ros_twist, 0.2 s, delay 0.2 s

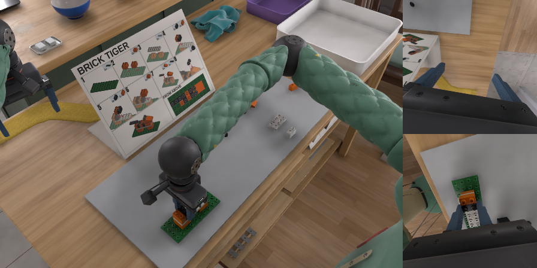R 502 181 61, 0 0 -100, 99 13 0, 30. L 820 367 266, 0 0 -100, 0 100 0, 110. Camera 126 427 829, 52 -42 -74, -64 -76 -2

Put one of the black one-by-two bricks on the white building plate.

right_twist: {linear: {x: -0.003, y: -0.004, z: -0.014}, angular: {x: 0.00, y: 0.00, z: 0.00}}
right_gripper: {position: 0.018}
left_twist: {linear: {x: -0.001, y: -0.001, z: 0.001}, angular: {x: 0.00, y: 0.00, z: 0.00}}
left_gripper: {position: 0.110}
